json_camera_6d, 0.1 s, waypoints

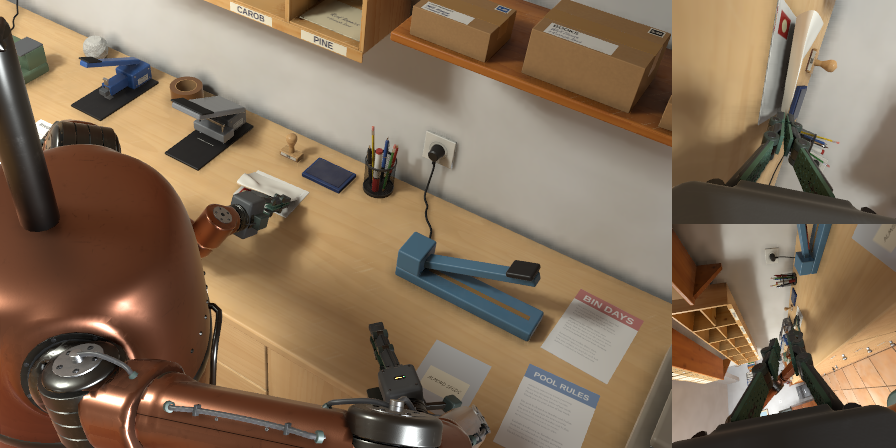R 75 200 1351, -19 -51 84, 10 84 54, 17. L -134 -54 1918, 51 -22 83, 27 -88 -39, 1. Camera 1348, 5 -71 -70
{"right": {"position": [0.075, 0.200, 1.351], "rotation": [0.977, -0.185, 0.107, 0.100, 0.837, 0.538], "gripper": 0.017}, "left": {"position": [-0.134, -0.054, 1.918], "rotation": [-0.818, -0.427, 0.385, 0.273, -0.878, -0.393], "gripper": 0.001}}

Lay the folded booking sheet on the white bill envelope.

{"right": {"position": [0.075, 0.201, 1.352], "rotation": [0.977, -0.185, 0.107, 0.100, 0.837, 0.538], "gripper": 0.017}, "left": {"position": [-0.134, -0.054, 1.919], "rotation": [-0.819, -0.427, 0.385, 0.273, -0.878, -0.393], "gripper": 0.014}}
